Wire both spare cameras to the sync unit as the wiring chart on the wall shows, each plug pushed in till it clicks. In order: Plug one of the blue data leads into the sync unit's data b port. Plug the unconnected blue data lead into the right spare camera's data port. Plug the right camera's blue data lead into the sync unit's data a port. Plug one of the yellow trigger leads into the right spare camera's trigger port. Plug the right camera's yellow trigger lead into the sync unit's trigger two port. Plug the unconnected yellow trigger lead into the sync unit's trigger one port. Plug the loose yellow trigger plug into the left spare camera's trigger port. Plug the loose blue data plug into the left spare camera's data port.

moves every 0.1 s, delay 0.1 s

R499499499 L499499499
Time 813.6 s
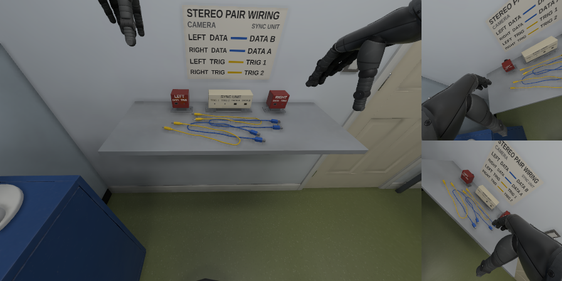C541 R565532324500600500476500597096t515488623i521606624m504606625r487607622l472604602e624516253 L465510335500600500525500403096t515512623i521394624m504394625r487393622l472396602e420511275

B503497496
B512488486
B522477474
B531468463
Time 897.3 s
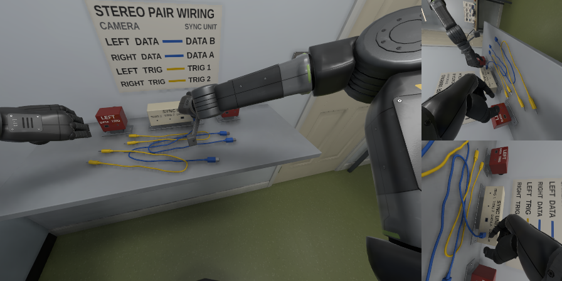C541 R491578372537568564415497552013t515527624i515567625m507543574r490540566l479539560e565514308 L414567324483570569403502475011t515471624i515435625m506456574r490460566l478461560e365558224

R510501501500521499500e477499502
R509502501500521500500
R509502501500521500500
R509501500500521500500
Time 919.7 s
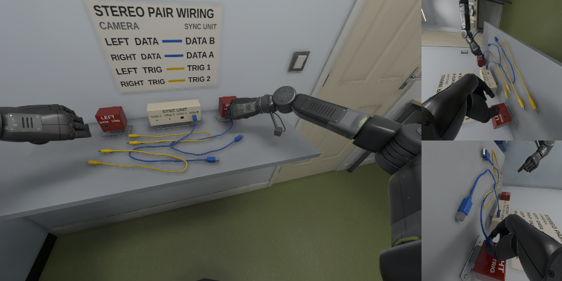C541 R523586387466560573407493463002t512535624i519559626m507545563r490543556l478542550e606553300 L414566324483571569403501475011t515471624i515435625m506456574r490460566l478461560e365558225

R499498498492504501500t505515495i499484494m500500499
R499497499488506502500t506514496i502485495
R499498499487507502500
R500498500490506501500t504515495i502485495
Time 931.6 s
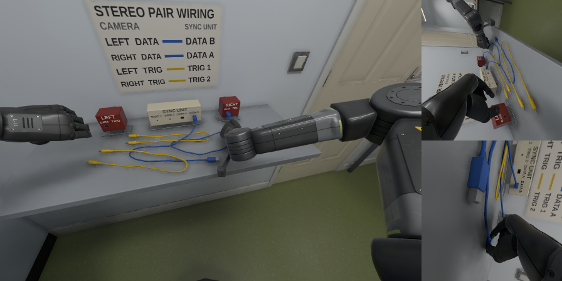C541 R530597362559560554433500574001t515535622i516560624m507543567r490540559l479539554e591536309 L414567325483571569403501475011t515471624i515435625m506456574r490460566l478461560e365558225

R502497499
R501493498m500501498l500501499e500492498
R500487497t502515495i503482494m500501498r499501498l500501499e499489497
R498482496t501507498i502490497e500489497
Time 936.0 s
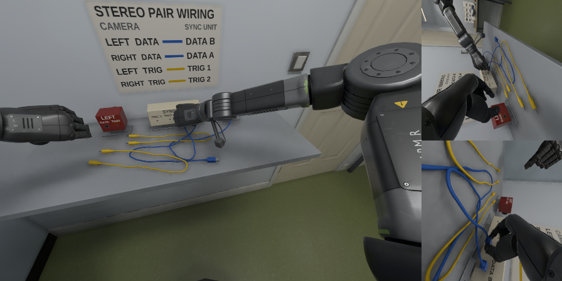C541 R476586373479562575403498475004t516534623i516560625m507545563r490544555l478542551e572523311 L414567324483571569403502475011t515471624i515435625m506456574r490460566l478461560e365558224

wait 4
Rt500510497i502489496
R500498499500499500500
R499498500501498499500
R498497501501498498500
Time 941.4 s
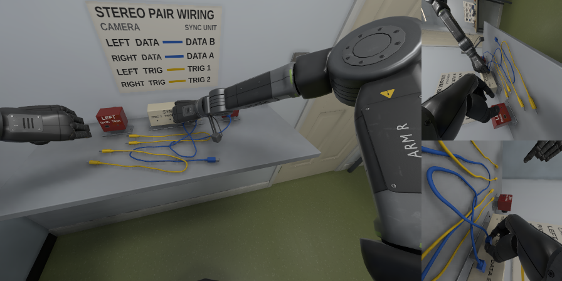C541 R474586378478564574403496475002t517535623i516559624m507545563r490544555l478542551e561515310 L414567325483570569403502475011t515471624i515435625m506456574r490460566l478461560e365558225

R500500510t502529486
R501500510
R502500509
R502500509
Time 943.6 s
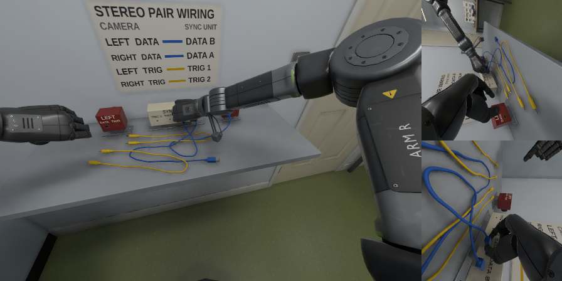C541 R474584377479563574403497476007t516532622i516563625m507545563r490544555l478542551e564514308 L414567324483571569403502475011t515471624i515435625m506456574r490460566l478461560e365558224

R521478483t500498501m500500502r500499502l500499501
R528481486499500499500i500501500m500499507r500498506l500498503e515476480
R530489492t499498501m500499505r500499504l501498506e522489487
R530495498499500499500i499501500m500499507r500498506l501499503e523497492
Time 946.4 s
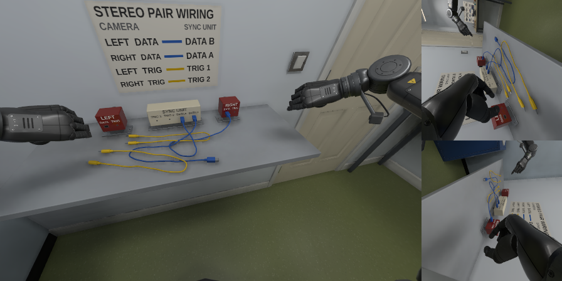C541 R577566370482571568403500475010t515529624i515564625m506543574r490540566l478539560e627544272 L414567325483570569403501475011t515471624i515435625m506456574r490460566l478461560e365558225

hold
hold
R498499499
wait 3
B501497500
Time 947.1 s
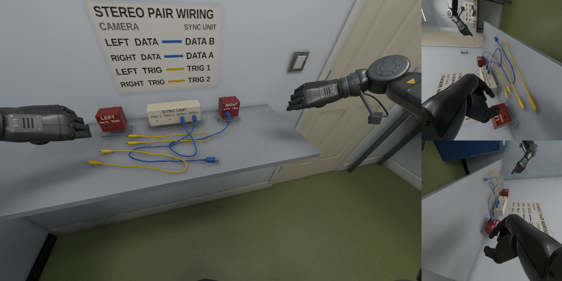C541 R577566370482571568403500475010t515529624i515564625m506543574r490540566l478539560e627544272 L414567325483570569403501475011t515471624i515435625m506456574r490460566l478461560e365558225

B503486500
B505471500
L505498502499500501500 B507459500
B508456499
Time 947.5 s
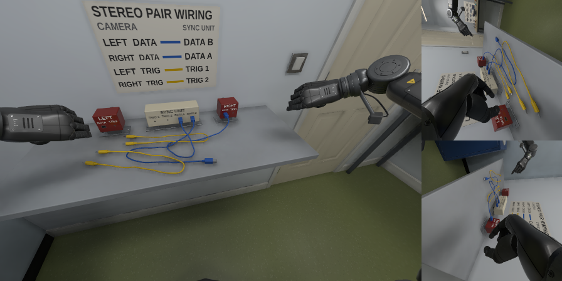C541 R577566370483571569403500475010t515529624i515564625m506543574r490540566l478539560e632545274 L415567325484570569403502475011t515471624i515435625m506456574r490460566l478461560e370558227

B507463499
B504476500
hold
hold
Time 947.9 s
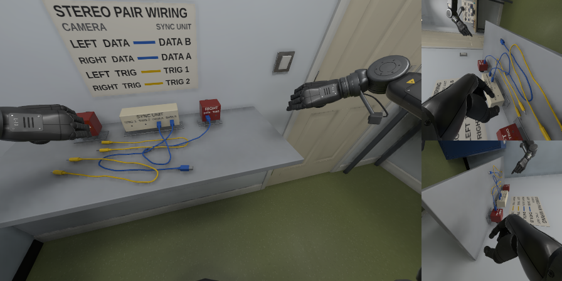C541 R575567369482571568403499475010t515529624i515564625m506543574r490540566l478539560e625544271 L413566324483571568403500475011t515471624i515435625m506456574r490460566l478461560e362558223

hold
hold
hold
L504499501
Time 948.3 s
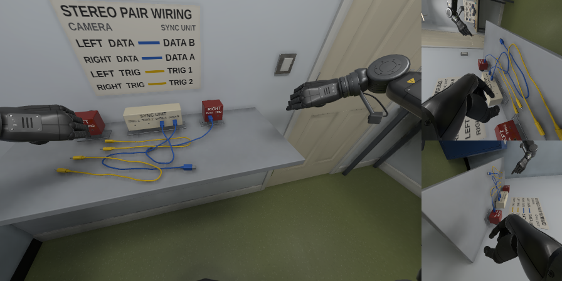C541 R577566370482571568403500475010t515529624i515564625m506543574r490540566l478539560e627544273 L414567325483571568403501475011t515471624i515435625m506456574r490460566l478461560e365558225

hold
hold
hold
hold
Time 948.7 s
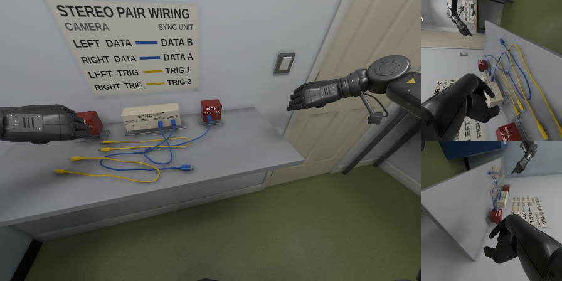C541 R577566370482571568403499475010t515529624i515564625m506543574r490540566l478539560e627544273 L414567325483571568403501475011t515471624i515435625m506456574r490460566l478461560e365558225

hold
L500501501500497500500
L500503504501494501500
L500506509501489501500
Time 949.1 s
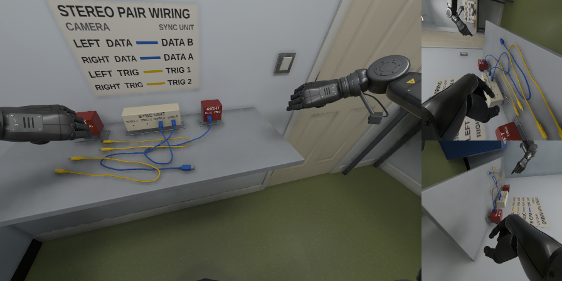C541 R576566370482571568403499475010t515529624i515564625m506543574r490540566l478539560e627544272 L414567325481571568404501473011t515471624i515435625m506456574r490460566l478461560e365558226

L500508513502484502500
L500510515502481502500
L500511516503480502500
L499511517503479502500
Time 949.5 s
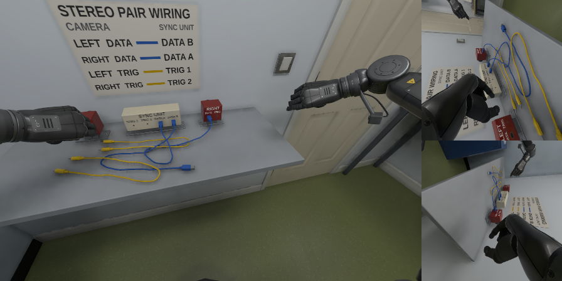C541 R576566370482571568403500475010t515529624i515564625m506543574r490540566l478539560e627544272 L413571331463568563413499450011t515471624i515435625m506456574r490460566l478461560e366559231

L500511517503479502500
L500510517503479502500
L499510517503479503500
L498510516503479503500
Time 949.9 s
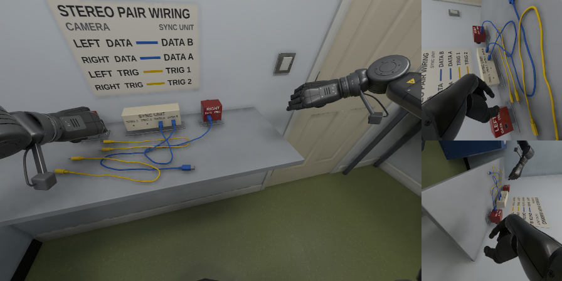C541 R576567370482571568403500475010t515529624i515564625m506543574r490540566l478539560e627544272 L412575338445565552431499428011t515471624i515435625m506456574r490460566l478461560e370561242

L498511516502478502500
L499511516502479502500
L498511517502480503500e520504532
L497513518502483503500e518504527
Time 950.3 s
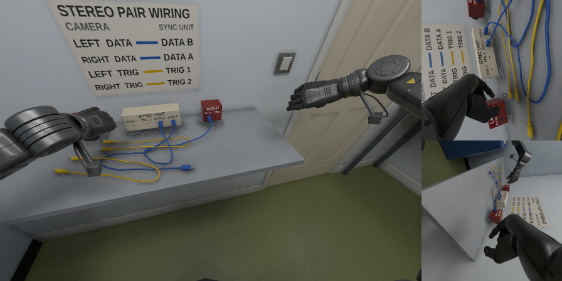C541 R576567370482571568403500475010t515529624i515564625m506543574r490540566l478539560e627544272 L411580344430562536454500411011t515471624i515435625m506456574r490460566l478461560e377564255

L496516519502486502500
L496519520501492501500
L496519519501496500500
L497517515
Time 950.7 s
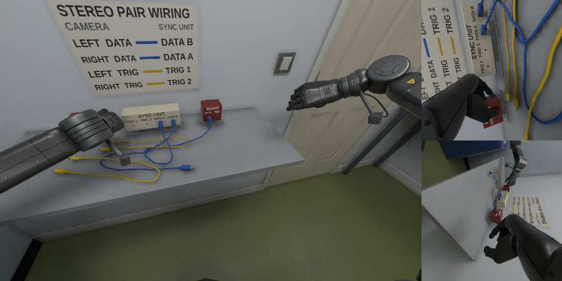C541 R576567369482571568403499475010t515529624i515564625m506543574r490540566l478539560e627544272 L410587352425560527467500406011t515471624i515435625m506456574r490460566l478461560e383567262

L498513509
hold
L499501500
hold
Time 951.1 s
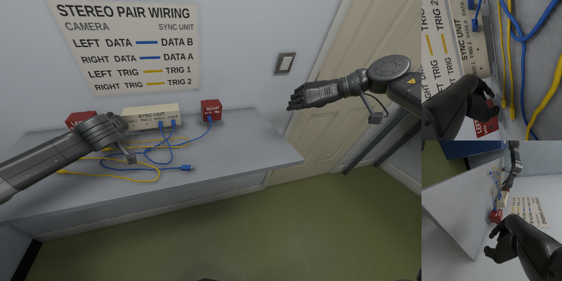C541 R576567369482571568403499475010t515529624i515564625m506543574r490540566l478539560e627544272 L409591354425560527467501406011t515471624i515435625m506456574r490460566l478461560e384568263

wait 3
L499499499
L498499498
hold
hold
L499499499
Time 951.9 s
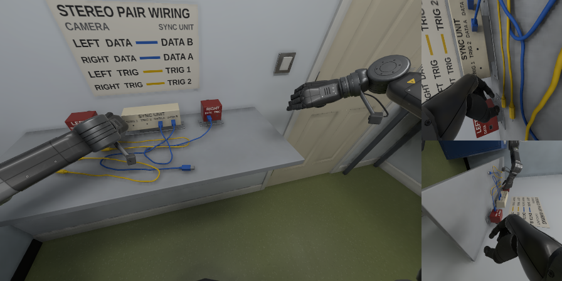C541 R576567369482571568403499475010t515529624i515564625m506543574r490540566l478539560e627544272 L409591354425560527467501406011t515471624i515435625m506456574r490460566l478461560e384569263

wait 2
L497504500500499500500
L495510500500497500500
L494515500500496500500
L495514499
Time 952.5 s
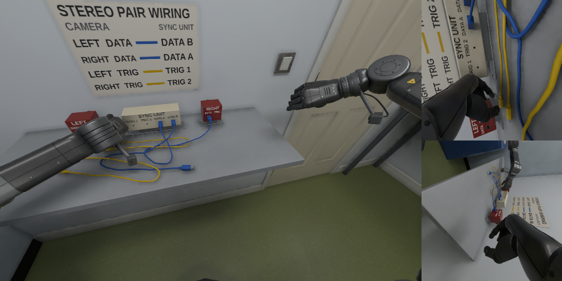C541 R576567369482571568403499475010t515529624i515564625m506543574r490540566l478539560e627544272 L408594355424560524470501405011t515471624i515435625m506456574r490460566l478461560e384570263

L497511499
L498508499
hold
hold
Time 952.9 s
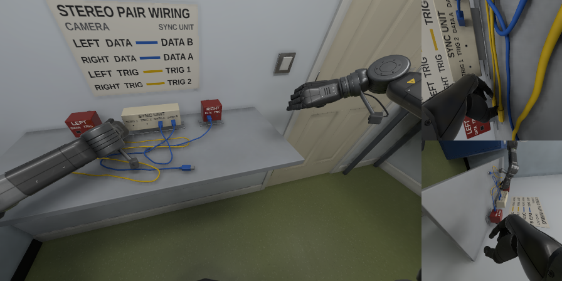C541 R576566370482571569403499475010t515529624i515564625m506543574r490540566l478539560e627544272 L407597355424560524470501404010t514471624i515435625m506456574r490460566l478461560e384572263

hold
Lt501497500i500501500
Lt501494500i500504500
hold
Lt501495500i501505500
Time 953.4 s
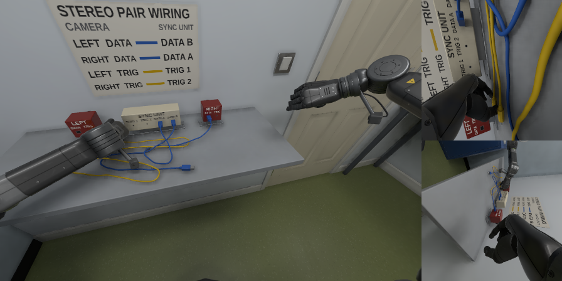C541 R576567370482571568403499475010t515529624i515564625m506543574r490540566l478539560e627544272 L407597355424560524470501405006t514467625i515436626m506456574r490460566l478461560e384572263

Lt501495500i501506500
Lt501495500i501506500
L498503499499499500500t500497500i501508500
Lt501494498i502509497m500500499
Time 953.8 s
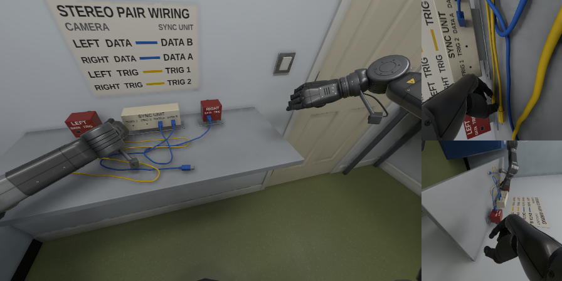C541 R576567370482571568403499475010t515529624i515564625m506543574r490540566l478539560e627544272 L407597355424560524470501404002t515465625i515439627m506456574r490460566l478461560e384572263

L498503498t502487495i503515494m500500497r500500497l501500497
L498502498t503480492i504520491
L498500497499500500500t502482493m500500497r500500497
L499494498i504520492m500500497r500500497l501499497
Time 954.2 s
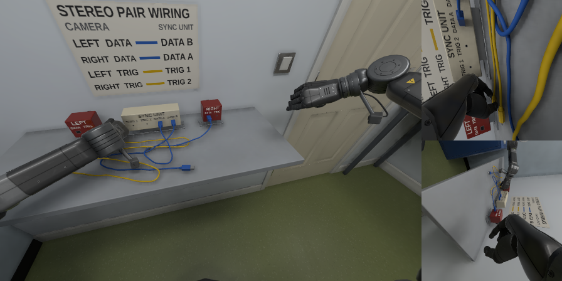C541 R576567370482571568403499475010t515529624i515564625m506543574r490540566l478539560e627544272 L407597355424560524471501404000t515462624i516440626m506456571r490460563l479461557e384572263

L501488498i503520492m500500497
L503482499t502485495i501517494m500500497r500500497
L504480498t503490497i499511497m500500497r500499497l500500498e501488504
L503485498t504492498i501509498m500500497l500500498
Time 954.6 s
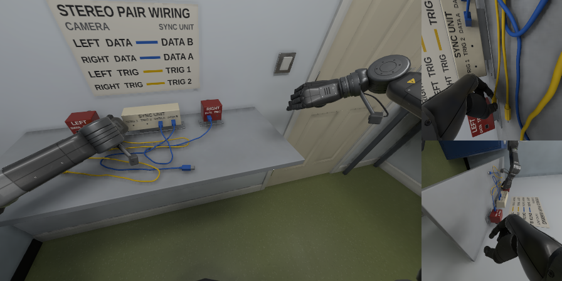C541 R576566369482571568403499475010t515529624i515564625m506543574r490540566l478539560e627544272 L408591355424560524471501404000t514464624i516441626m507456567r490459559l479460554e385569264

Lm500500497r500499497l500500498
L499499499m500500497l500499498
Lt501490497m500499498r500499498
hold
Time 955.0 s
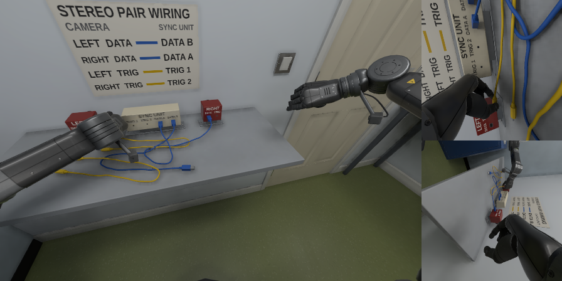C541 R576567370482571568403499475010t515529624i515564625m506543574r490540566l478539560e627544272 L408590355424560523471500404001t515464625i516441626m507456564r490458556l478459551e385568264

hold
L504497492500503500500m500500499r499498499l500499500
L511494484500507500500
L519490473501513500500
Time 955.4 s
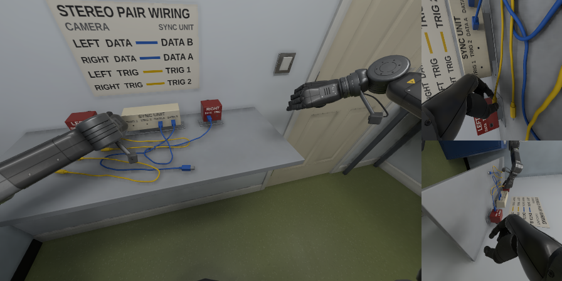C541 R576567369482571568403499475010t515529624i515564625m506543574r490540566l478539560e627544272 L411589351425560528465500406001t515464625i516441626m507455563r490457556l478458551e383568262

L525486464501517500500
L529484458500519500500t502489496i501509496
L531483457499520500500t502487496i501511496
L531484456500520500500t502485495i501513495e486490479
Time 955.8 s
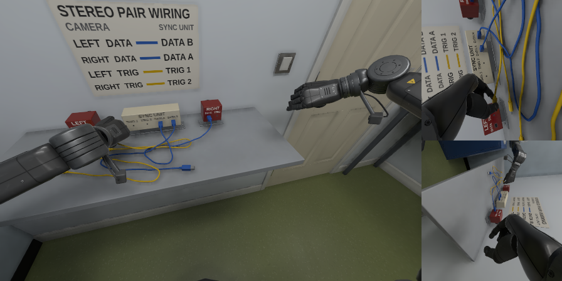C541 R576567370482571568403499475010t515529624i515564625m506543574r490540566l478539560e627545272 L423583336435560547442501419001t515464624i516441626m507455563r490457556l478458551e377566254

L531485458500520500500t502484495i502515495e486489480
L532487465500520500500t503483494i503517494
L533490476499521500500t503481493i503519493
L534493489500521500500
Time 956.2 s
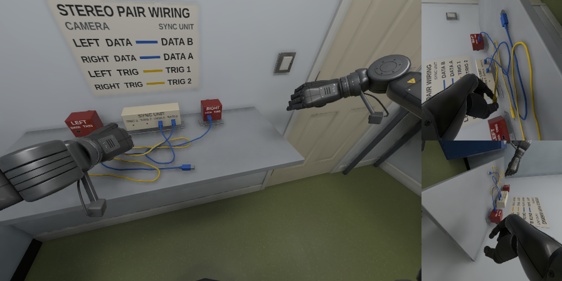C541 R577566370482571568403499475010t515529624i515564625m506543574r490540566l478539560e627544272 L435578326448559561424501435000t516463624i516441626m507455563r490457556l478458551e373563248

L534497498500521500500
L536500501500521499500t502483494i503517494
L537501502499520499500t501488496i502511496
L536501503500521500500t501490497i502509497l500500499
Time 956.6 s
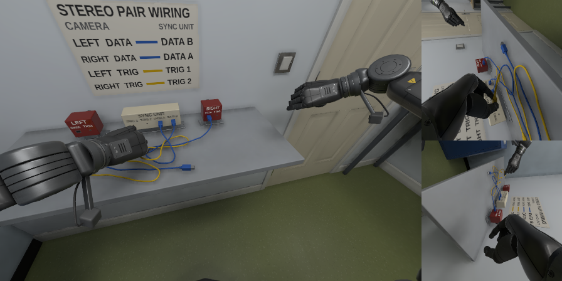C541 R577566369482571568403499475010t515529624i515564625m506543574r490540566l478539560e627544272 L452578326469559574408500461000t516463624i516441626m507455563r490457556l478458551e375563251

L533500505500521500500t501491497
L533500506500521499500t501489496i501511496
L535500507500520499500t501487496i501513496l501500500e511496516
L538500509500518500500t501485495i502514495
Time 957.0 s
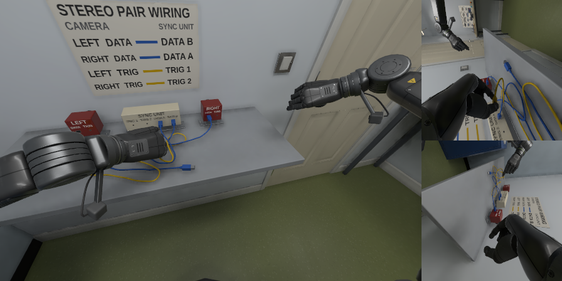C541 R576566370482571569403500475010t515529624i515564625m506543574r490540566l478539560e627545272 L466579330491560580401500488000t515464624i516441626m507455563r490457556l478458550e378563257

L540499513500516501500t502483494i503516495
L542498517500512502500t502485495i503514495
L543498521500509503500t502487496i502512496
L545499524500507503500t502489496i501510496
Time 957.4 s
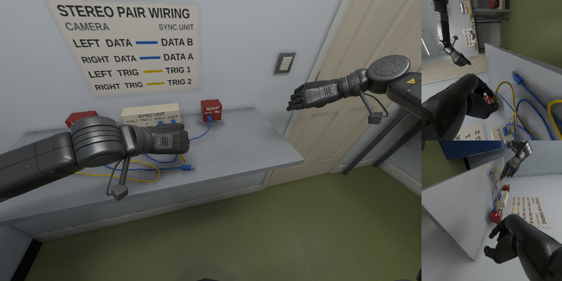C541 R576567370482571568403499475010t515529624i515564625m506543574r490540566l478539560e627544272 L481579336500560580400498502000t515463624i517441626m507455563r490457556l478458550e388562269

L546501526500507504500t502487496i501512496
L546502526500507504500t502485495i502514495
L545502527500506504500t502483494i502516495
L543501528500505504500t502482493i502518493
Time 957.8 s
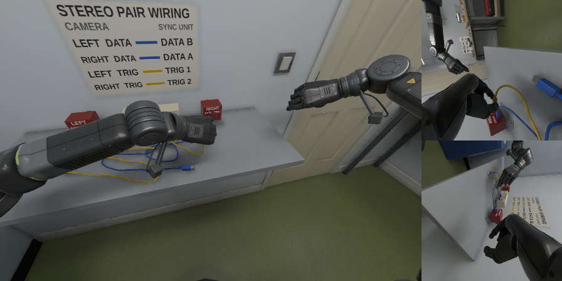C541 R576567369482571568403500475010t515529624i515564625m506543574r490540566l478539560e627544272 L502580348504561579401491512000t515463624i516441626m507455563r490457556l478458550e405559282

L539501530500503505500t503481493i503518493e547489522
L530501535500500506500e547487518
L523501541500497507500
L517503543500495508500e550487512
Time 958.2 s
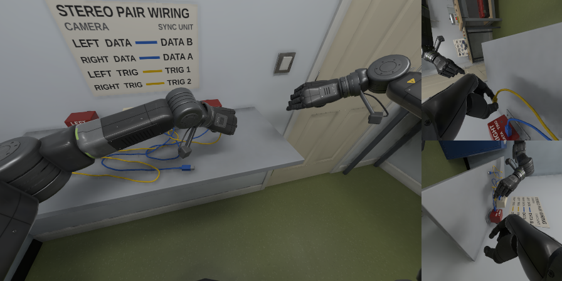C541 R576567370482571569403500475010t515529624i515564625m506543574r490540566l478539560e627544272 L513581361500561579402484513000t515463624i517442626m507455563r490457556l478458550e424555290

L512504540500494508500e548483509
L501505530500492506500e532486504
L490506518501491503500e515493502
L484507510501490502500
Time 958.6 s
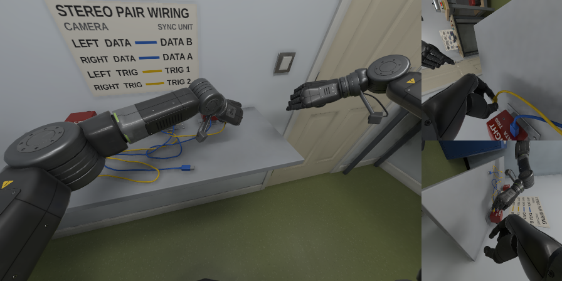C541 R576567369482571568403499475010t515529624i515564625m506543574r490540566l478539560e626544272 L513584374486561578403475502000t515463624i517442626m507455563r490457556l478458550e437550292

L486507506500491501500t503486495i501512496
L492505505500493501500t503491497i500507498
L498502503500495501500
L500500501
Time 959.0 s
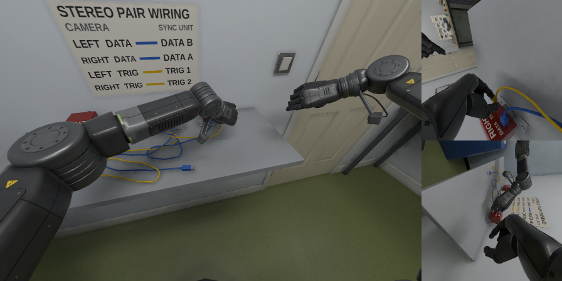C541 R576567369482571568403499475010t515529624i515564625m506543574r490540566l478539560e627544272 L511586376478561576404474494001t515464624i516441626m507455563r490457556l478458550e438550292

hold
hold
hold
hold
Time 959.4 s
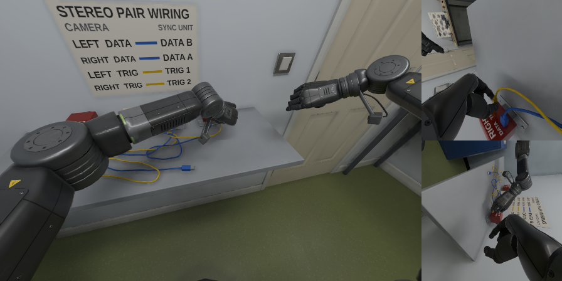C541 R576567369482571568403499475010t515529624i515564625m506543574r490540566l478539560e627544272 L511586376478561576404473493001t515464624i516441626m507455563r490457556l478458550e439550292

hold
hold
hold
L498498501501498500500
L497497503
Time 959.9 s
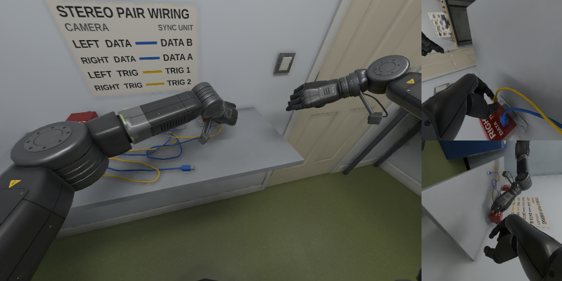C541 R576567369482571568403499475010t515529624i515564625m506543574r490540566l478539560e627544272 L510586377477561576404474492001t516464624i516441626m507455563r490457556l478458550e439550292

L498497503501498500500
hold
hold
hold
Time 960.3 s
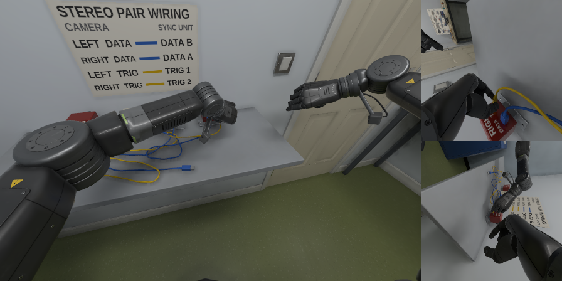C541 R576567369482571568403499475010t515529624i515564625m506543574r490540566l478539560e626544272 L510586378476560576404474491001t516464624i516441626m507455563r490457556l478458550e439550292

hold
hold
hold
hold
